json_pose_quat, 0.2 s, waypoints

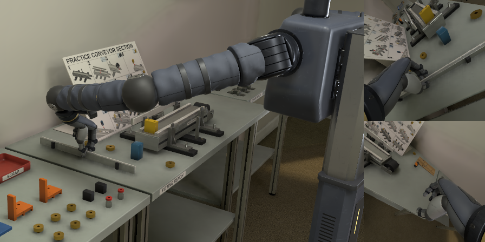R 391 -429 222, 0 0 -100, 99 15 0, 22, tips 15 21 124, 15 73 125, 7 44 74, -10 40 66, -21 39 60. L 575 358 25, 0 1 -100, -15 99 1, 5, tips 15 -37 124, 24 -57 125, 6 -57 125, -10 -40 60, -21 -40 55. Base. Camera -524 1428 684, 54 -77 -33, -80 -59 7
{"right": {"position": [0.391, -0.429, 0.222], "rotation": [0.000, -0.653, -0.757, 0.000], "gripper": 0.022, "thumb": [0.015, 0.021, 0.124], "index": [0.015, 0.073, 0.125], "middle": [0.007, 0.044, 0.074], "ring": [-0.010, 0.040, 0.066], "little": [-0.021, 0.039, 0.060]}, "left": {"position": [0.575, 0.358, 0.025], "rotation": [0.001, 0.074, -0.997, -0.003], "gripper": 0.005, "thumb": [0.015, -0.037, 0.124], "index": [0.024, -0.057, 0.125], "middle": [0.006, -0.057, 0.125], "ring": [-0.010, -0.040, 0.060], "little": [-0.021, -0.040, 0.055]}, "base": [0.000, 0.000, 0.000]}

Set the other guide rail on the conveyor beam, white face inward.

{"right": {"position": [0.391, -0.429, 0.223], "rotation": [0.006, -0.653, -0.757, 0.000], "gripper": 0.023, "thumb": [0.015, 0.020, 0.124]}, "left": {"position": [0.568, 0.338, 0.102], "gripper": 0.000, "thumb": [0.017, -0.054, 0.118], "index": [0.022, -0.049, 0.122], "middle": [0.005, -0.049, 0.121], "ring": [-0.010, -0.041, 0.058], "little": [-0.021, -0.041, 0.052]}, "base": [0.000, 0.000, 0.001]}
